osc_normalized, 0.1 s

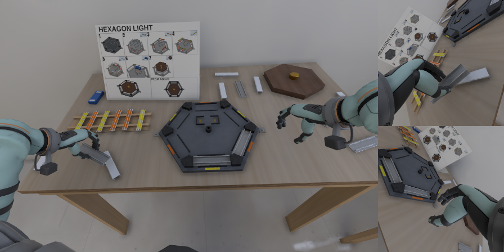R 507 -80 134, 4 4 -100, 67 74 6, 41, tips 12 12 105, 18 66 106, 4 66 105. L 293 439 74, 5 3 -100, -100 7 -4, 21, tips 13 -23 104, 18 -55 105, 4 -56 105. Base. Head 23 41. Camera 143 33 502, 60 29 -75, 38 -92 -5

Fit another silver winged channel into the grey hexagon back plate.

[0.000, 0.000, 0.000, 0.000, 0.000, 0.000, -0.04, 0.000, 0.000, 0.000, 0.000, 0.000, 0.000, 0.000, 0.000, 0.000, 0.067, -0.093, 0.006, 0.003, 0.003, -0.067, 0.85, 0.000, 0.000, 0.000, 0.000, 0.000, 0.000, 0.000, 0.000, 0.000, 0.000, 0.000, 0.000, 0.000, 0.000]
